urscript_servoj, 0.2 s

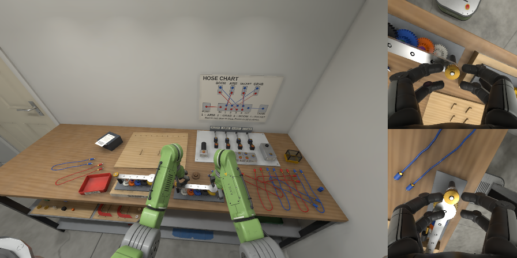R joints -12 -21 76 52 129 135 -57, 473 -113 82, 0 0 -100, -95 -33 0, 30, tips 19 -23 131, 18 23 131, -18 22 130, -18 -23 130. L joints -12 -1 41 76 114 155 56, 498 109 82, 1 0 -100, -33 94 0, 30, tips 18 23 131, 18 -23 130, -18 -23 130, -18 22 130. Torso joints 781. Base. Camera 119 3 779, 77 3 -63, 3 -100 0
servoj([-0.2127, -0.3699, 1.3181, 0.9102, 2.2585, 2.3630, -1.0020]) # right
rq_move(194) # right
set_thumb([0.019, -0.023, 0.131]) # right
set_index([0.018, 0.023, 0.131]) # right
set_middle([-0.018, 0.022, 0.130]) # right
set_ring([-0.018, -0.023, 0.130]) # right
servoj([-0.2112, -0.0142, 0.7139, 1.3213, 1.9912, 2.6998, 0.9715]) # left
rq_move(193) # left
set_thumb([0.018, 0.023, 0.131]) # left
set_index([0.018, -0.023, 0.130]) # left
set_middle([-0.018, -0.023, 0.130]) # left
set_ring([-0.018, 0.022, 0.130]) # left
set_torso([0.781])
set_base([0.000, 0.000, 0.0000])

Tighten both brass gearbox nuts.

servoj([-0.2034, -0.4382, 1.4145, 0.8546, 2.2907, 2.3151, -1.4849]) # right
set_thumb([0.019, -0.024, 0.131]) # right
set_index([0.018, 0.024, 0.131]) # right
set_middle([-0.018, 0.023, 0.130]) # right
servoj([-0.1988, 0.0251, 0.6228, 1.3978, 1.9115, 2.7868, 1.3770]) # left
set_base([0.000, 0.000, 0.0004])
